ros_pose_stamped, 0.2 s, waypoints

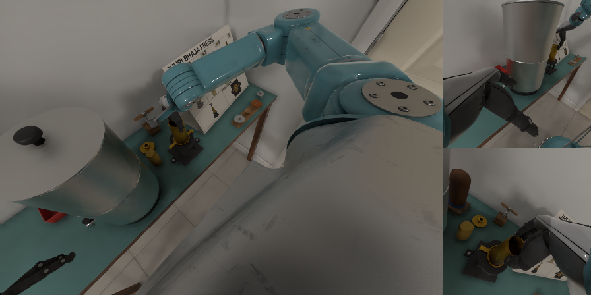R 468 -215 172, 0 1 -100, 98 -22 0, 42, tips 15 18 124, 21 75 126, 4 74 125. L 313 205 151, -22 -63 -75, -94 33 0, 96, tips 15 12 123, 21 -106 124, 4 -106 125. Base. Camera 129 -52 569, 35 -40 -85, -76 -65 0
right_pose: {position: {x: 0.4683, y: -0.2154, z: 0.1722}, orientation: {x: -0.780, y: -0.625, z: -0.003, w: 0.003}}
right_gripper: {position: 0.0418}
right_thumb: {thumb_x: 0.0151, thumb_y: 0.0175, thumb_z: 0.1244}
right_index: {index_x: 0.0213, index_y: 0.0749, index_z: 0.1256}
right_middle: {middle_x: 0.0044, middle_y: 0.0737, middle_z: 0.1252}
left_pose: {position: {x: 0.3131, y: 0.2047, z: 0.1515}, orientation: {x: 0.540, y: -0.762, z: 0.205, w: 0.292}}
left_gripper: {position: 0.0960}
left_thumb: {thumb_x: 0.0151, thumb_y: 0.0120, thumb_z: 0.1231}
left_index: {index_x: 0.0212, index_y: -0.1056, index_z: 0.1242}
left_middle: {middle_x: 0.0041, middle_y: -0.1062, middle_z: 0.1253}
base: {forward: 0.0000, left: 0.0000, turn_left: 0.000}

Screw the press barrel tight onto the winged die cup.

right_pose: {position: {x: 0.4675, y: -0.2150, z: 0.1714}, orientation: {x: -0.828, y: -0.560, z: -0.003, w: 0.003}}
right_gripper: {position: 0.0292}
right_thumb: {thumb_x: 0.0151, thumb_y: 0.0184, thumb_z: 0.1243}
right_index: {index_x: 0.0213, index_y: 0.0744, index_z: 0.1256}
left_pose: {position: {x: 0.3130, y: 0.2046, z: 0.1517}, orientation: {x: 0.540, y: -0.762, z: 0.205, w: 0.292}}
base: {forward: -0.0001, left: -0.0004, turn_left: 0.000}
